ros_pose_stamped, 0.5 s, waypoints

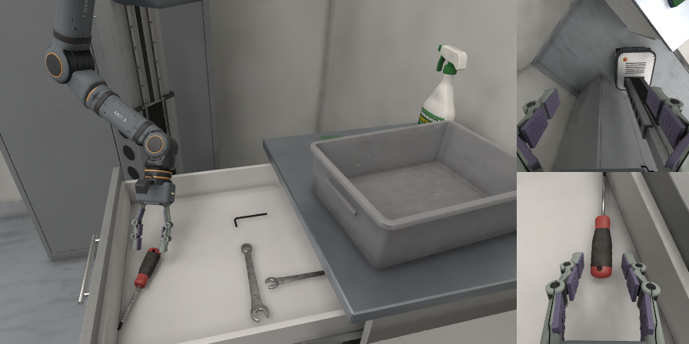R 323 -409 53, 26 -57 -78, -91 -42 0, 50. L 402 338 538, 0 0 -100, 0 -100 0, 106. Camera 858 -794 650, -44 71 -55, 85 53 0
right_pose: {position: {x: 0.3233, y: -0.4089, z: 0.0531}, orientation: {x: 0.794, y: -0.507, z: 0.282, w: 0.181}}
right_gripper: {position: 0.0504}
left_pose: {position: {x: 0.4017, y: 0.3380, z: 0.5377}, orientation: {x: 1.000, y: 0.000, z: -0.001, w: 0.000}}
left_gripper: {position: 0.1060}

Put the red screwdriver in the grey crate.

right_pose: {position: {x: 0.3321, y: -0.4312, z: 0.0218}, orientation: {x: 0.793, y: -0.509, z: 0.281, w: 0.182}}
left_pose: {position: {x: 0.4021, y: 0.3376, z: 0.5376}, orientation: {x: 1.000, y: 0.000, z: 0.000, w: 0.000}}
